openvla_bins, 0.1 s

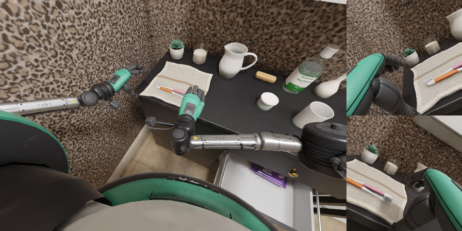R 57 -54 543, 9 -13 99, 33 -93 -15, 96, tips 15 -12 123, 21 106 124, 4 106 125, -13 106 122, -28 104 102. L -152 -144 592, 46 0 89, -34 93 17, 96, tips 15 12 123, 21 -106 124, 4 -106 125, -13 -107 122, -28 -104 102. Base. Head 14 55. Camera 1352, -1 -52 -85

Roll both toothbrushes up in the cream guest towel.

127 128 131 130 130 127 255 128 128 128 128 126 128 128 126 128 128 127 128 128 128 128 130 131 129 130 128 128 255 128 128 128 128 128 129 128 129 128 128 129 128 128 129 128 128 128 128 128 128
